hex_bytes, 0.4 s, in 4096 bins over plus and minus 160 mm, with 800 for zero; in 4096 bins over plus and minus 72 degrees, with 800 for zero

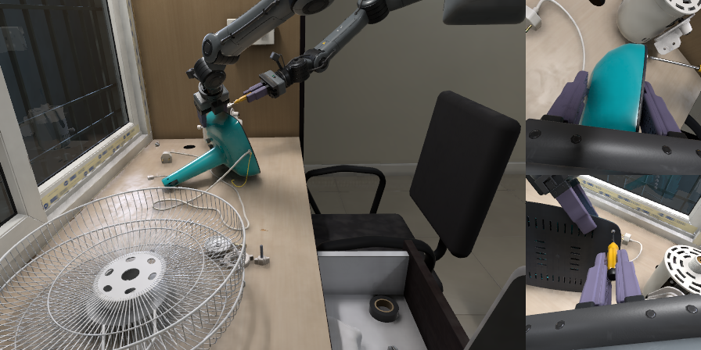R -56 252 1256, -85 33 -40, -50 -33 80, 12. L -169 295 1145, -11 76 64, 84 -27 46, 60. Base. Camera 461, -1 40 92, 100 3 0

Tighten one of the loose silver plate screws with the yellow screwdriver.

7FA7FC853800800800FFF800800800800800800BEC800800800
